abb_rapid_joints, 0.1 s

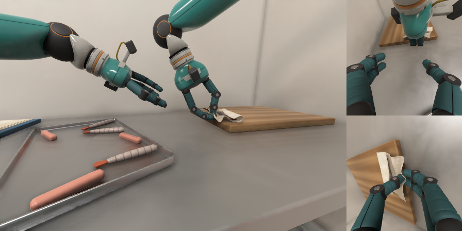R joints 139 53 -120 94 108 -90 -17, 509 -242 884, -13 -48 -87, 24 83 -50, 0, tips 0 -7 147, 12 5 148, -12 5 148. L joints 97 46 -61 89 112 -42 36, 562 -107 931, 6 -87 -49, -96 8 -25, 80, tips 0 49 146, 12 -48 146, -12 -48 147. Torso joints 380. Base. Head -18 12. Camera 184 -29 957, 93 -30 -21, -31 -95 0
T_ROB_R: MoveAbsJ [139.3,53.0,-119.6,94.4,107.9,-89.6,-16.6], vmax, fine, tool0;
T_ROB_R: g_MoveTo 0.0;
T_ROB_R: Set_thumb [0.0,-6.9,146.6];
T_ROB_R: Set_index [11.5,5.2,147.8];
T_ROB_R: Set_middle [-11.5,5.0,147.8];
T_ROB_L: MoveAbsJ [97.2,45.7,-60.8,89.1,111.6,-41.6,36.3], vmax, fine, tool0;
T_ROB_L: g_MoveTo 79.9;
T_ROB_L: Set_thumb [0.0,49.1,145.9];
T_ROB_L: Set_index [11.5,-47.8,146.4];
T_ROB_L: Set_middle [-11.5,-48.0,146.8];
Set_torso [380.2];
Set_base [0.0,0.0,0.0];
Set_head [-17.9,12.0];

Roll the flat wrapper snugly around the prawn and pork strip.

T_ROB_R: MoveAbsJ [139.3,53.2,-119.2,94.0,108.5,-89.9,-17.2], vmax, fine, tool0;
T_ROB_R: Set_thumb [0.0,1.8,143.0];
T_ROB_R: Set_index [11.5,-1.4,145.0];
T_ROB_R: Set_middle [-11.5,-2.3,144.7];
T_ROB_L: g_MoveTo 79.6;
T_ROB_L: Set_thumb [0.0,49.1,146.0];
T_ROB_L: Set_index [11.5,-48.1,146.4];
T_ROB_L: Set_middle [-11.5,-48.4,146.7];
Set_base [0.1,-0.1,0.0];
